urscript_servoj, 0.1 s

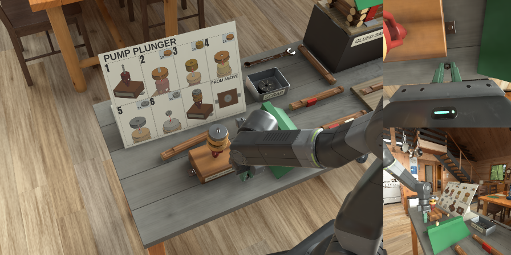R joints -22 18 113 0 50 32, 386 62 26, 0 0 -100, -17 -98 0, 16. Torso joints 355. Base. Camera 42 487 952, 50 -33 -80, -55 -83 1
servoj([-0.3840, 0.3063, 1.9663, 0.0001, 0.8687, 0.5595])
rq_move(218)
set_torso([0.355])
set_base([0.000, 0.000, 0.0000])

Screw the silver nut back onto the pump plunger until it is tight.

servoj([-0.3873, 0.2472, 1.9257, -0.0001, 0.9691, 0.4931])
rq_move(254)
set_base([0.000, 0.000, 0.0001])
